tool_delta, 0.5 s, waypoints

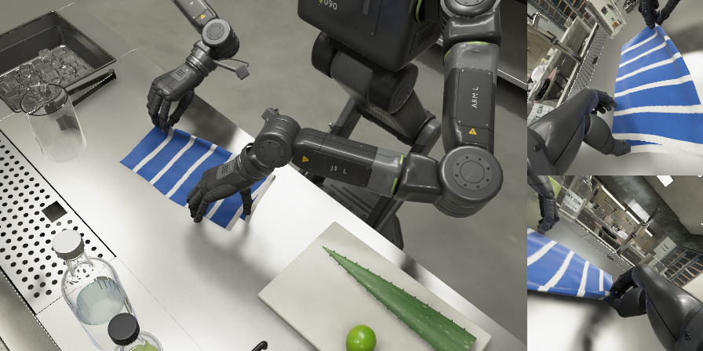R -211 832 818, -32 90 -30, -65 -44 -62, 0, tips 16 44 122, 21 57 125, 4 56 125, -13 53 122, -28 55 109. L -76 839 597, 1 100 -10, 100 -1 -7, 75, tips 15 -2 125, 21 -92 126, 4 -92 126, -12 -92 122, -28 -92 108. Camera 862, 0 78 63, 100 0 0

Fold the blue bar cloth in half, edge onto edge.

R500500500500500500501t501508497i499493498m500498500r500500500l500500500 L499503511501500500501t500500500i500501500m500500500r500500500l500499500
